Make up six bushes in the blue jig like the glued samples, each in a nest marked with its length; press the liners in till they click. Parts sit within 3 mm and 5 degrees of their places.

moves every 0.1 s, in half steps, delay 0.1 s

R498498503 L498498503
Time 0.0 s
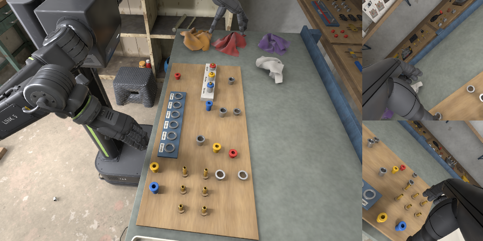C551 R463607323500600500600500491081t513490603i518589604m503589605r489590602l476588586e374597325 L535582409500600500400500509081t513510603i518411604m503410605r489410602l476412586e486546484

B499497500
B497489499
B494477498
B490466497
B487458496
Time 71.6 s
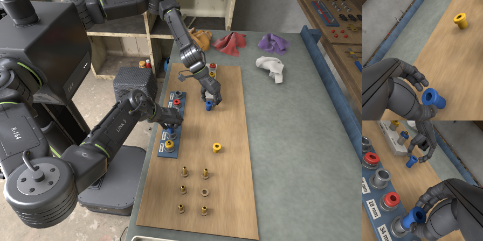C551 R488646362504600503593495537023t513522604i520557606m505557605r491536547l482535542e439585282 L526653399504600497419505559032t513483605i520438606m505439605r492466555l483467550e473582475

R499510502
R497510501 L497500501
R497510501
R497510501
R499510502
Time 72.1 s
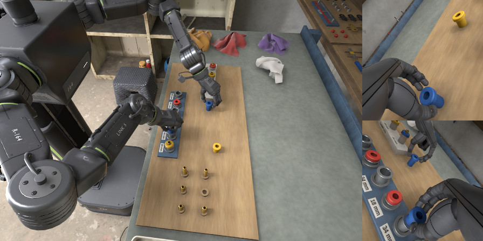C551 R488648362505600505593494537023t513522604i520557606m505557605r491536547l482535542e438587282 L526654399504600497419505559033t513483604i520438606m505438605r492466556l483467550e473583475

R499510502
R497510501
R497510501
R497510501
hold
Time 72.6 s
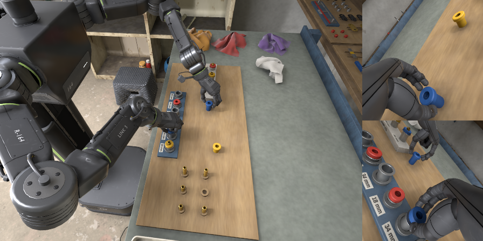C551 R488651362505600505593494537023t513522604i520557606m505557605r491536547l482535542e439589282 L526654399504600497419505559033t513483604i520438606m505438605r492466556l483467550e473583475

hold
R498500499
hold
hold
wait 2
R499498502498500503500t501506499i499496499m500498499 L499500502t500495500i500506500m500505500
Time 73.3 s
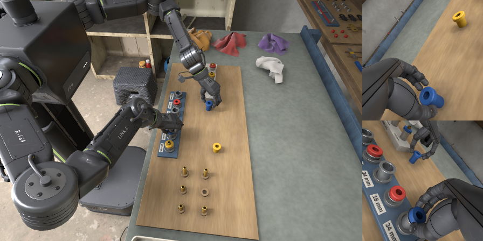C551 R488652362505600505593494537023t513522604i520557606m505557605r491536547l482535542e438589282 L526654399504600497419505559033t513483604i520438606m505438605r492466556l483467550e473583475

R499498502495500504500t500501500i500499500m500499500
R499498502494502506500t500499500i500501500m500501500 Li500506500m500505500
R497498501494502506500t500499500i500502500m500502500 Lt500501500i500502500m500505500
R496492502495500504500t500498500i500502500m500503500 Lt500497499i500503499m500501499
R498486503495500504500t500497500i500503500m500503500 Lt501491498i500505499m500502499r500500499l500500499
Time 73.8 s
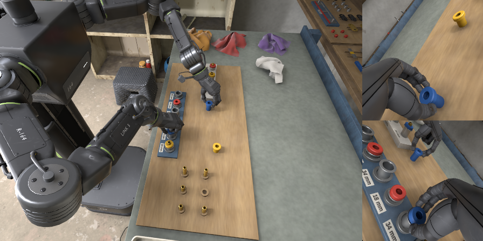C551 R488652362501600502593498536027t513520604i521559606m505559605r491536547l482535542e440588283 L527655399504600497419505559026t513482605i520443606m505443606r492466556l483467550e473583475

R499480502t500494500i500507500m500506500r500499503l500499503 Lt501485496i499506498m500504498r500500497l500500498
R497478501i500506500 Lt501485496i499507498m500505498
R484484494r500498506l501498505 L497498501t501486497m500506498l501500498
R473492490r500500504l500500503 L497494501r500500498l501500498
R467498488r500500502 L497492501r499500498
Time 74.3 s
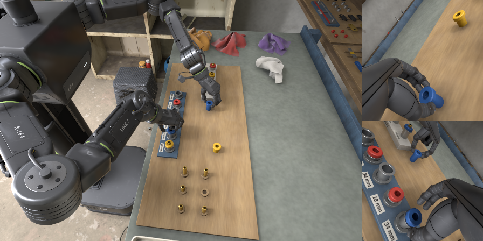C551 R486648361500600500593500536039t512514604i521566606m505565605r491534551l482534547e441586284 L527655399504600497419505559023t512479604i520443605m506443605r492466553l483467548e473583475

R471502490r500500502l500500501 L497488501r499500498l500500498
R480508494i499499499l500500501 L497488501
R489512498 L497488501r500500498l500500498
R496514499r500500502l500500501 L497488501
R498512499 L497488501
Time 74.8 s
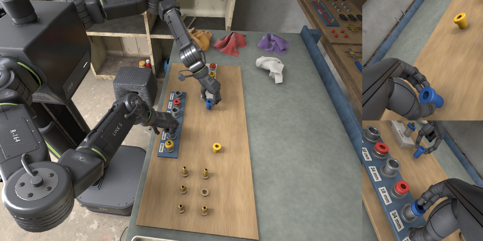C551 R482649360500600500593500536039t512513604i520565605m505565605r491534554l481534548e437587281 L526653399504600497419505559023t512479604i520443605m506443605r492466550l482467545e473582476

R498512499i500500501m500500501 Lt502487497r500499498l500499499
hold
Rm500501501
L500500500
Rm500501501
Lr500499499l500499499
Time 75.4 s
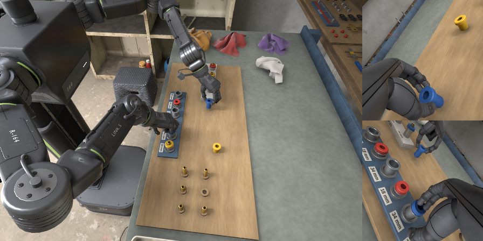C551 R482650360501600501593498536039t512513604i520565605m505565605r491534555l481534549e437588281 L526651399505600497419505559023t513479604i520443605m506443605r492466548l482466544e472581476

hold
R500504493t500505500i500496500m500496500l501499501 L496496499
R503492481499500502500 L489488498
R512484457i500495500 L476480493
R520482427499500497500t500501500i499500500m500501500e449476464 L454472486
R527484405501500496500t501506499i500498500m500497500r500500499l500500499 L431468481
R531488391502500494500t500501500m500498500r501500500l501500500 L416468478
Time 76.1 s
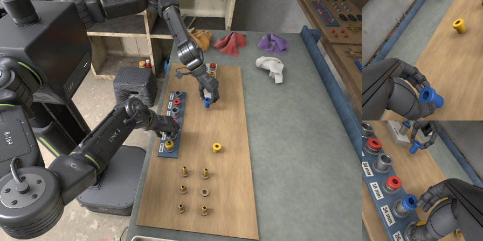C551 R484648353501600500593499537031t513518604i520561605m505561605r491534556l482533550e432586277 L523649398504600497419505559023t513479604i520443605m506443605r492465547l482465543e472580477

R533494385502500494500t500502500m500499500 L412470478
R537496383502500494500t500507499i500495499m500497499r500500498l500500499 L410472476e498486499
R537498383502500494500t500499500i500499500m500500501r499500500l500500501 L410476476501500503500
R536498387i500501500e453494481 L413480476
R532504397502502494500m500501501r500500501l500500501e468494486 L421484479
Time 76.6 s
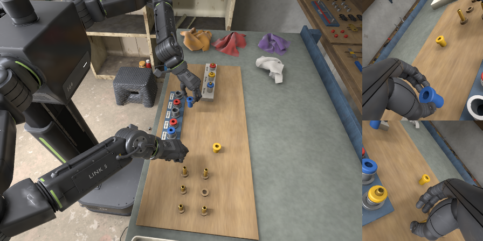C551 R492647328505600502593494537021t513524604i520557605m505558605r492534554l482533549e416583269 L504642393505600497419506558023t513479604i520443605m506443605r492465547l482465543e471577480

R528516411502502494500 L433494482
R519526436 L451504487
R511528462501500496500 L471510493
R504522486 L487510498
hold
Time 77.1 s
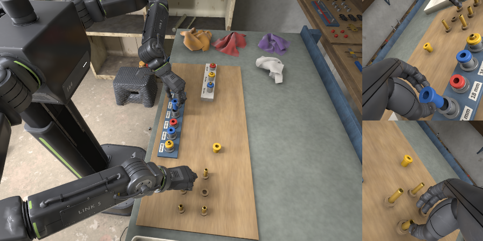C551 R498650311508600504593491536027t513519604i520560605m505559606r492534555l482533550e411583267 L491641389504600497419505559023t513479604i520443605m506443605r492465547l482465543e472578477

hold
hold
hold
hold
R499500502t500504500i500496500m500495499 L499500502
R499506502 L501504503
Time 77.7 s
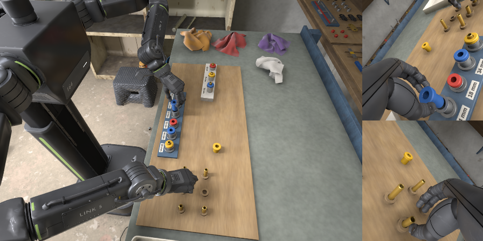C551 R498652310509600504593490536027t513519604i520560605m505559606r492534555l482533550e411584267 L491642389504600497419505559023t513479604i520443605m506443605r492465547l482465543e472578477

R497510501t500504500i500496500 L501506503
R497512501t500501500i500499500m500499500 L499510504
R497512501t500506499i500498500m500497500r500500499l500500499 L498510503
R499512502t500499500i500501500m500501500r500499500l501500500 L498512503
R499512502t500504499i500498499m500498499r500500499l500500499 L499512502
